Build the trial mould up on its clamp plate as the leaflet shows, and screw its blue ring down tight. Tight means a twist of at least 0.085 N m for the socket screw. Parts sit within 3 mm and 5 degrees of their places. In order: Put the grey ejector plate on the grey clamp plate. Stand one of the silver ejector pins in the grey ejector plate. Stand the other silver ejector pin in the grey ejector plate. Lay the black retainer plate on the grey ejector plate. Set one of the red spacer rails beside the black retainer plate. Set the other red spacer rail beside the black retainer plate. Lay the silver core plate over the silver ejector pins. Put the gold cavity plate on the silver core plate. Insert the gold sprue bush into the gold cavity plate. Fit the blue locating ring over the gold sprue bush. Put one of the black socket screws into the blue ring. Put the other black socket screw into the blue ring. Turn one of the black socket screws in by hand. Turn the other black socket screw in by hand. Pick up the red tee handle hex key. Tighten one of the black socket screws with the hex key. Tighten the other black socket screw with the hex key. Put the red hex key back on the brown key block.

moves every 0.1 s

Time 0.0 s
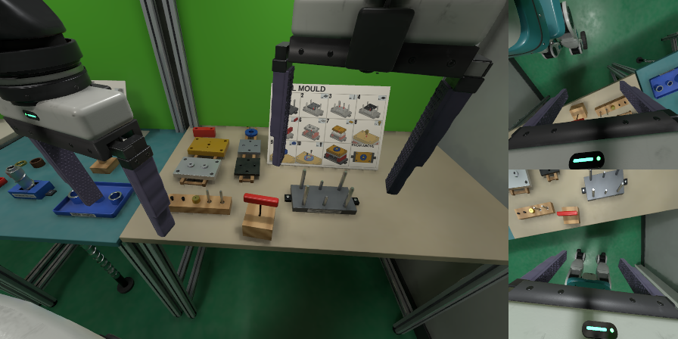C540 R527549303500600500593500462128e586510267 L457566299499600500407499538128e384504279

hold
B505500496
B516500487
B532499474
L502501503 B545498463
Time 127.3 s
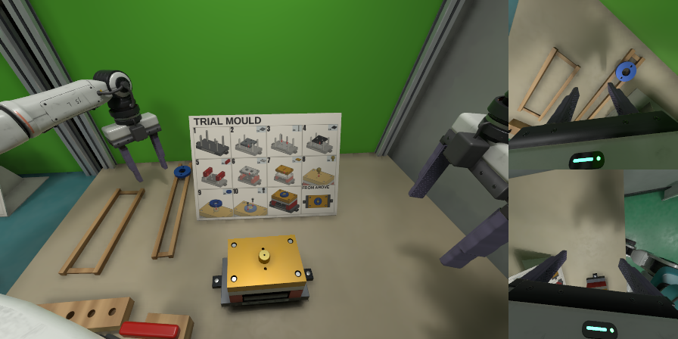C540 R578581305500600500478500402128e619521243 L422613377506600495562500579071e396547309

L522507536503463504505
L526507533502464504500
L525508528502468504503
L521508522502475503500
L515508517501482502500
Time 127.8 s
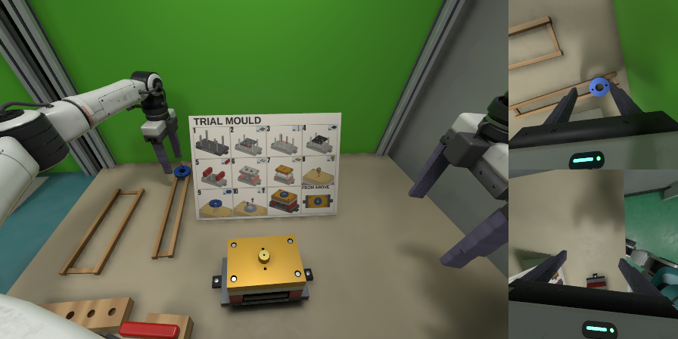C540 R578581305500600500478500402128e619521243 L433618392501600500505500600079e415548320

L510508512501487501500
L507509507501492501500
L503508503
L501505502500499500504
L500502501
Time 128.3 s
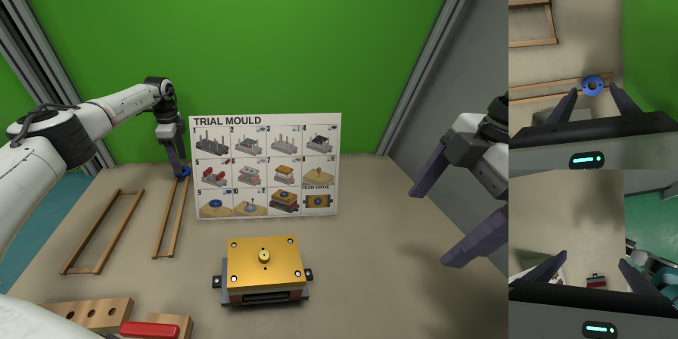C540 R578581305500600500478500402128e619521243 L436622396499600500491500600079e423550323

hold
hold
L500500500500500500497
hold
hold
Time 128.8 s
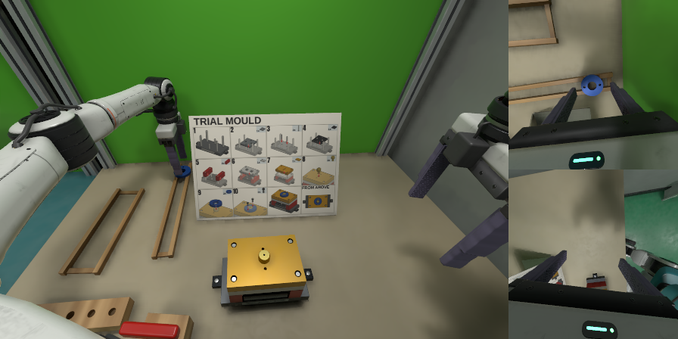C540 R578581305499600500478500402128e619521243 L436622396500600500491500600081e423550323

L500506499
L499512497
L499515498
L500513499
L500510499
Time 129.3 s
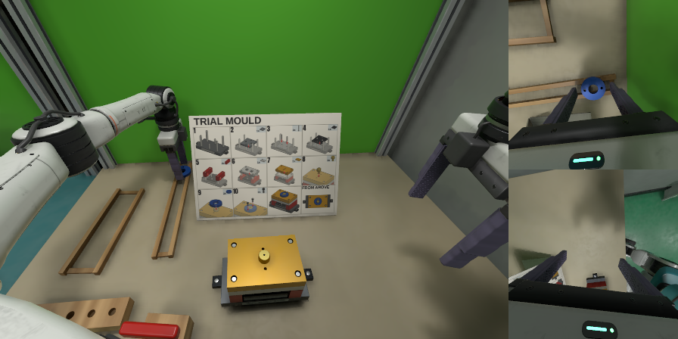C540 R578581305499600500478500402128e619521243 L436628395500600500491500600080e422552323

L500506499
L500503500
L500501500
hold
L500500500500500500460
L500500500500500500460
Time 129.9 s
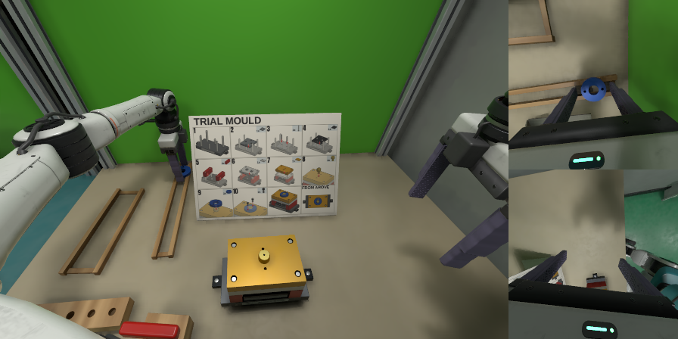C540 R578581305499600500478500402128e619521243 L436629395500600500491500600080e422553323

L500500500500500500460
hold
L500500500500500500460
L500500500500500500490
L500500500500500500490
L500500500500500500490
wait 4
L500492500
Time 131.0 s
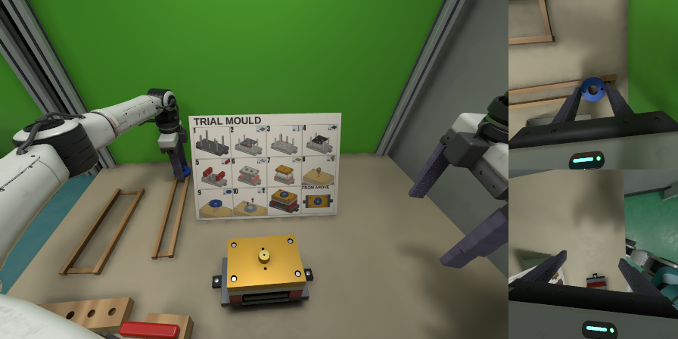C540 R578581305499600500478500402128e619521243 L436629395500600500491500600060e422553323

L500482497500501500500
L498473487500505500500e473485492
L495470474500509500500
L492472460499514500500
L491475453499518500500
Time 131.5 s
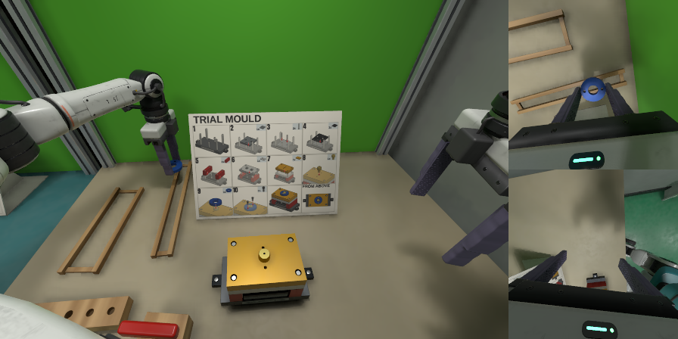C540 R578579305499600500478500402128e619520243 L434614382499600502508498600060e405545316

L491479449499520500500
L494481448498522499500
L502483448498527499500
L511485449499533500500
L519488454499536500500
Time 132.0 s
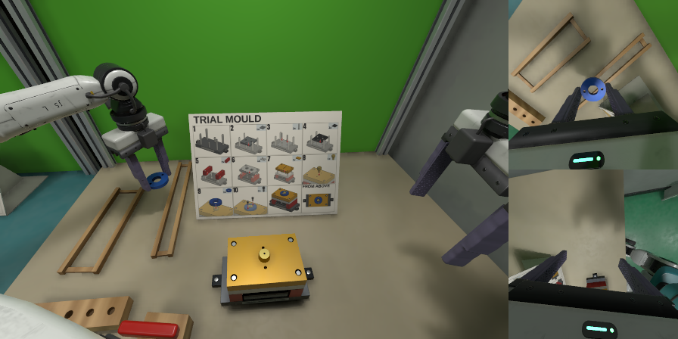C540 R578580305499600500478500402128e619521243 L435605355499600503556498583060e386543300

L526489460498538500500
L533492466498539500500
L539495471499539500500e509496510
L541496474499538500500e513495514
L540496475499538499500
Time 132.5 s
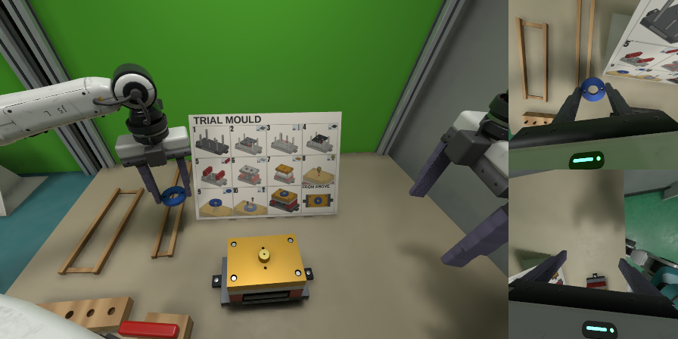C540 R578580305500600500478500402128e619520243 L453601339500600501597500525060e388542302

L540496475499538499500
L540495475500538500500
L540496474500537500500
L540496474499537499500
L539496474499538499500
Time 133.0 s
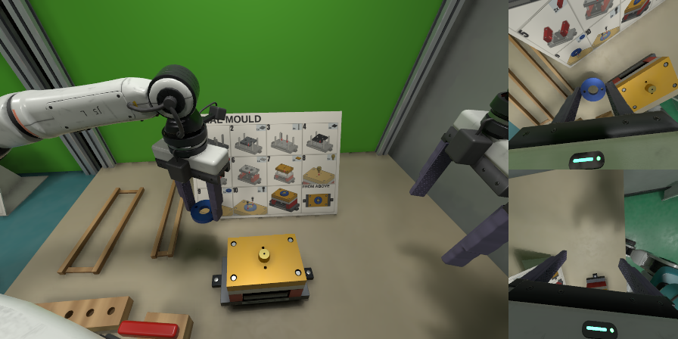C540 R578580305500600500478500402128e619521243 L476599325501600500589500455060e401541313

L539495474500538500500
L539496473500537500500e537494519
L539497473500537499500e538494516
L538498475499536499500
L535500477499534500500
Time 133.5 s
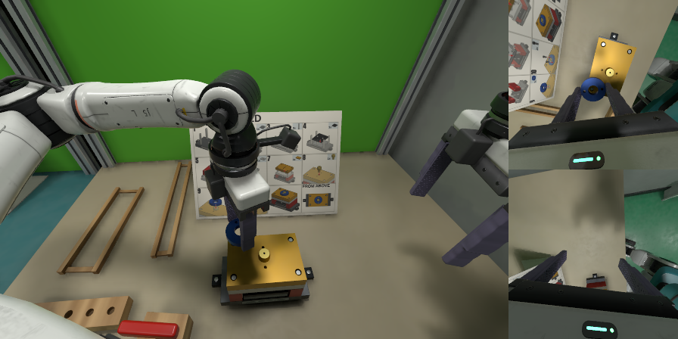C540 R578579305500600500478500402128e619521243 L497597311500600500538500408060e422539323

L530501481500528499500
L523504485500521499500
L515505490499515499500
L510506494500510500500
L506506497500505500500
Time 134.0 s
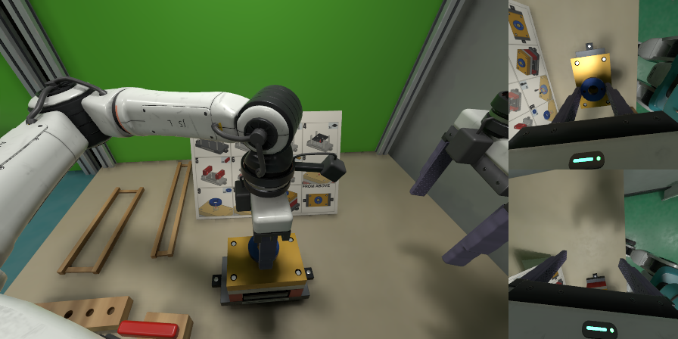C540 R578579305500600500478500402128e619520243 L507600305500600500507500400060e435540326

L503506498
hold
hold
hold
L500503501
L500507501
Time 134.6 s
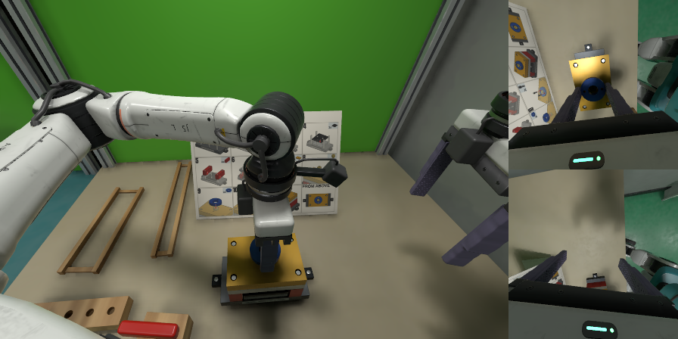C540 R578579305499600500478500402128e619520243 L507601305501600499507499400060e436541326

L500509501
L500508500
L500508500
L500508500
L500507500
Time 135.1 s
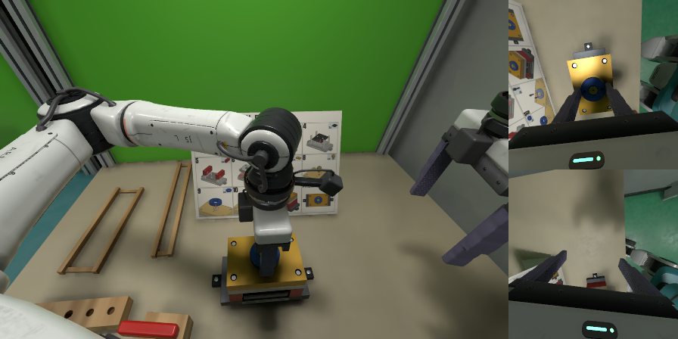C540 R578579305499600500478500402128e619520243 L507606305500600499507499400060e435544326

L500505500
hold
hold
hold
L500500500
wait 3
L500500500500500500514
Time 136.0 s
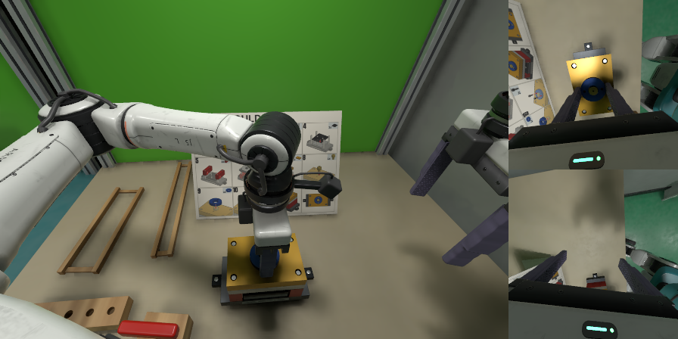C540 R578579305499600500478500402128e619520243 L507607305501600499507499400060e435544326

L500500500500500500512
hold
hold
L500498500
L500492501
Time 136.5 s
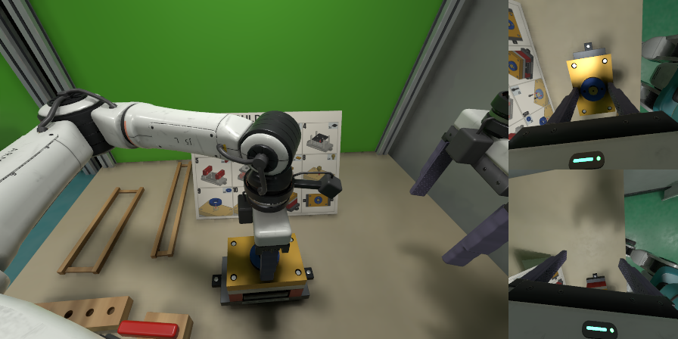C540 R578579305499600500478500402128e619520243 L507606305501600499507499400072e435544326

L499484502
L495476503
L486475505
L472481509500500500503
L460490514500500500496
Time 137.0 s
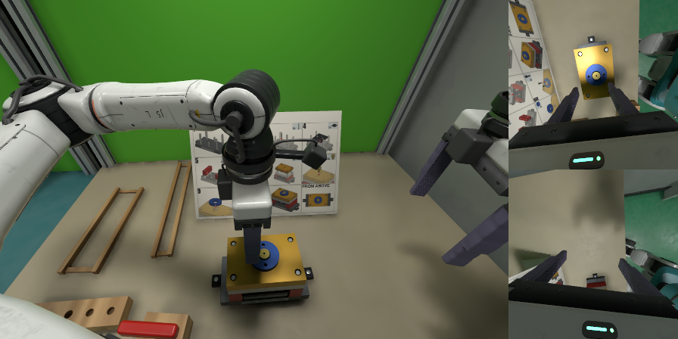C540 R578579305499600500478500402128e619520243 L498595308501600500507499400072e428539325

L454498517
L452504518500500500494
L452508516500500501504
L452510515500500501490
L453510517
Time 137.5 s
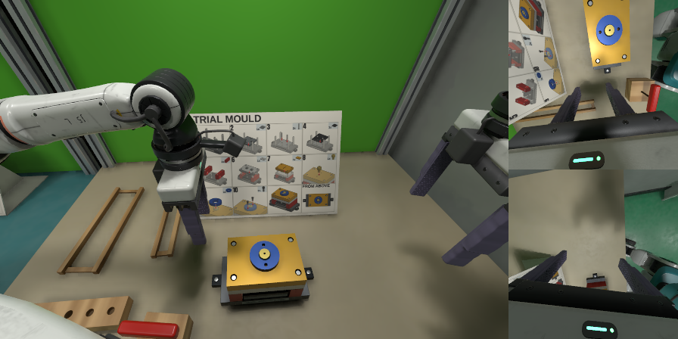C540 R578579305499600500478500402128e619520243 L472598317502600499507499400062e400542313

L454510517
L457509516
L463507514
L471505511
L479504508500500501503
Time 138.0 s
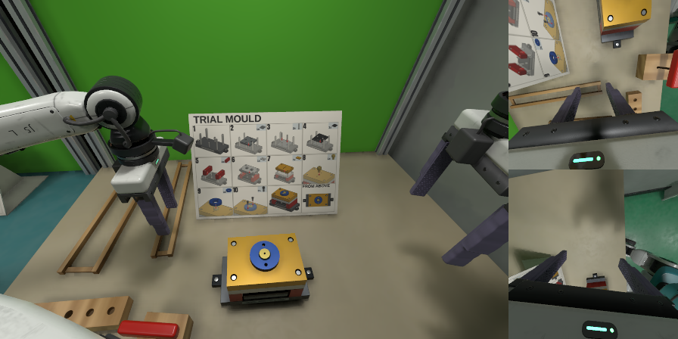C540 R578579305499600500478500402128e619520243 L453602325501600499507499400062e383544297

L486503506
L490503504
L494502502
L497501501500500500503
L499501500500500500503
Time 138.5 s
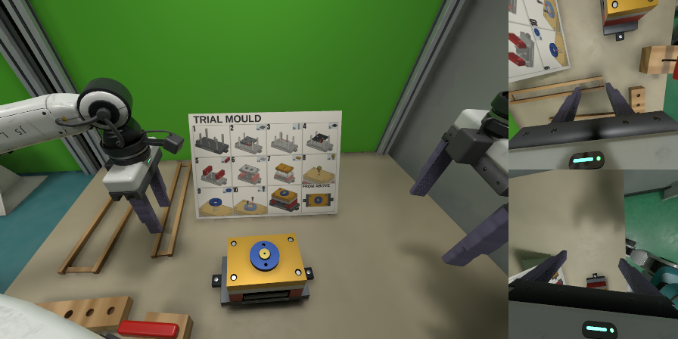C540 R578579305499600500478500402128e619520243 L449603326501600499506499400062e381544294

L499500500500500500503
L500500500500500500503
L500500500500500500495
hold
hold
